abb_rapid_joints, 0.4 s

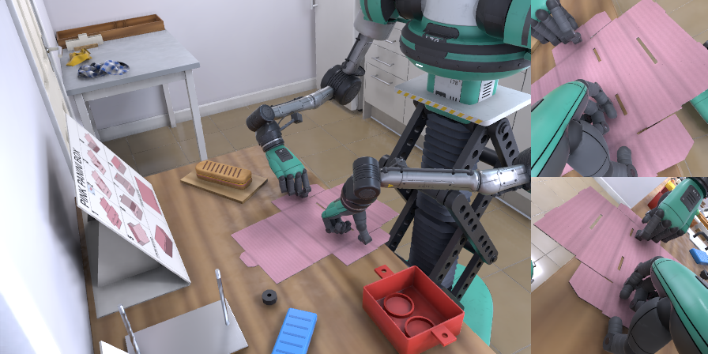R joints 14 19 -13 90 63 -87 -76, 414 -127 0, 0 11 -99, 0 99 11, 14, tips 17 26 108, 17 66 108, 6 43 74, -10 40 67, -21 39 60. L joints 34 29 -46 89 65 -81 -52, 413 88 1, -8 20 -98, 2 98 20, 24, tips 16 -18 107, 17 -72 106, 6 -44 74, -10 -40 66, -22 -39 60. Torso joints 357. Base. Camera 959 660 690, -42 -72 -55, -83 54 -8
T_ROB_R: MoveAbsJ [13.8,19.0,-12.6,90.1,63.4,-87.4,-75.8], vmax, fine, tool0;
T_ROB_R: g_MoveTo 13.7;
T_ROB_R: Set_thumb [17.2,26.1,107.9];
T_ROB_R: Set_index [17.2,66.2,108.4];
T_ROB_R: Set_middle [6.3,43.4,74.4];
T_ROB_R: Set_ring [-9.9,40.2,66.5];
T_ROB_R: Set_little [-21.0,39.0,59.6];
T_ROB_L: MoveAbsJ [33.7,28.6,-46.3,88.6,64.7,-80.8,-51.5], vmax, fine, tool0;
T_ROB_L: g_MoveTo 24.3;
T_ROB_L: Set_thumb [15.8,-18.4,106.5];
T_ROB_L: Set_index [16.9,-71.7,106.1];
T_ROB_L: Set_middle [5.8,-43.7,74.1];
T_ROB_L: Set_ring [-9.9,-40.2,66.1];
T_ROB_L: Set_little [-21.6,-39.1,59.8];
Set_torso [356.7];
Set_base [0.0,0.0,0.0];

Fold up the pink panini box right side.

T_ROB_R: MoveAbsJ [13.8,18.4,-10.6,91.1,67.5,-88.5,-76.0], vmax, fine, tool0;
T_ROB_R: g_MoveTo 0.0;
T_ROB_R: Set_thumb [17.3,29.6,105.2];
T_ROB_R: Set_index [17.2,65.2,107.4];
T_ROB_R: Set_middle [6.0,43.5,74.9];
T_ROB_R: Set_ring [-10.0,40.2,66.6];
T_ROB_R: Set_little [-21.2,39.0,58.9];
T_ROB_L: MoveAbsJ [33.7,28.4,-46.7,88.0,64.2,-80.7,-51.6], vmax, fine, tool0;
T_ROB_L: g_MoveTo 28.9;
T_ROB_L: Set_thumb [15.7,-18.2,106.5];
T_ROB_L: Set_index [15.0,-81.8,110.5];
T_ROB_L: Set_middle [5.8,-43.8,74.9];
T_ROB_L: Set_ring [-9.9,-40.3,66.6];
T_ROB_L: Set_little [-21.4,-39.2,59.8];
Set_base [0.0,0.1,0.0];
